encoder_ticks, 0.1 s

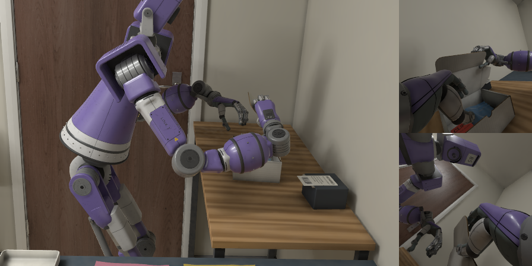R joints 53 24 -21 82 136 -79 -90, 462 -31 241, -2 94 -34, -23 33 92, 41, tips 15 19 124, 21 75 125, 4 75 125, -12 76 121. L joints 6 29 5 135 65 -49 -7, 396 113 146, 28 -59 -76, -78 32 -54, 42, tips 15 -18 124, 21 -75 125, 4 -75 126, -13 -76 122. Torso joints 475. Base. Camera 222 -1705 748, 2 94 -33, 100 0 6
2647,2322,1809,2979,3596,1146,1027,41,15,19,124,21,75,125,4,75,125,-12,76,121,2117,2377,2100,3584,2788,1489,1968,42,15,-18,124,21,-75,125,4,-75,126,-13,-76,122,475,0,0,2048

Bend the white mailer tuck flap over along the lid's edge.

2648,2322,1809,2978,3596,1144,1026,41,14,19,124,21,74,125,4,75,125,-12,76,121,2153,2316,2046,3621,2592,1397,2125,42,15,-18,124,21,-75,125,4,-75,126,-13,-76,122,475,0,0,2048
